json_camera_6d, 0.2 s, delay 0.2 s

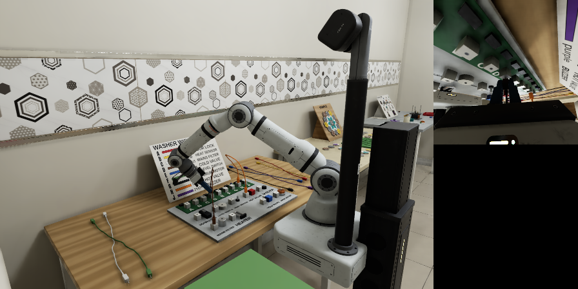R -37 215 1325, 65 69 32, -21 -24 95, 12. Base. Camera 1415, -3 -97 -25
{"arm": {"position": [-0.037, 0.215, 1.325], "rotation": [-0.726, 0.687, 0.009, -0.214, -0.238, 0.947], "gripper": 0.012}, "base": [0.000, 0.000, 0.000]}

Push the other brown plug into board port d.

{"arm": {"position": [-0.035, 0.228, 1.327], "rotation": [-0.726, 0.688, 0.005, -0.212, -0.231, 0.950], "gripper": 0.000}, "base": [0.000, 0.000, -0.001]}
